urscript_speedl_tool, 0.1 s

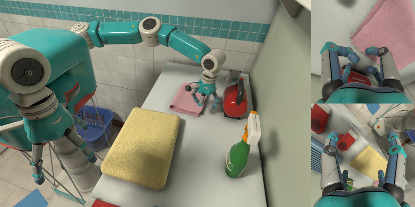R -206 341 232, 0 100 0, 31 0 95, 126, tips 0 -73 123, 72 0 123, 0 72 123, -72 0 123. L 209 511 598, -1 100 6, -91 -4 40, 55, tips 0 15 120, 19 0 91, 0 -53 124, -20 0 91. Camera 568, 0 66 76, 100 0 0

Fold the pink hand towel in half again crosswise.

speedl(in_tool([0.000, 0.000, 0.000, 0.00, 0.00, 0.00]), a=5) # right
rq_move(0) # right
set_thumb([0.000, 0.000, 0.000]) # right
set_index([0.000, 0.000, 0.000]) # right
set_middle([0.000, 0.000, 0.000]) # right
set_ring([0.000, 0.000, 0.000]) # right
speedl(in_tool([-0.001, 0.012, 0.018, 0.00, 0.00, 0.00]), a=5) # left
rq_move(141) # left
set_thumb([0.000, 0.000, 0.000]) # left
set_index([0.000, 0.000, 0.000]) # left
set_middle([0.000, 0.000, 0.000]) # left
set_ring([0.000, 0.000, 0.000]) # left
